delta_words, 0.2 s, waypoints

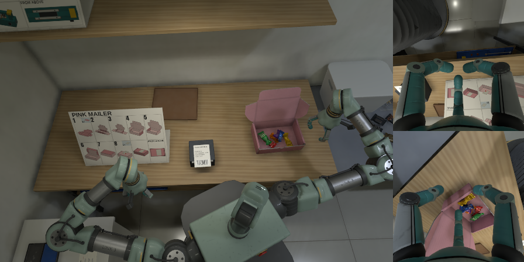R 522 1041 592, 0 100 0, -90 0 -43, 64, tips 0 -40 146, 35 20 146, -35 20 147. L -269 1031 320, 0 100 0, -90 0 -44, 21, tips 0 18 132, 16 -10 133, -16 -9 133. Base. Camera 1192, -3 86 50, 100 4 0

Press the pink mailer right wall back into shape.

R left 40 away 20 ccw 2 open 1t500499500i500500500m500500500 L right 0 close 1t500499500i500500500m499500500 B487483486
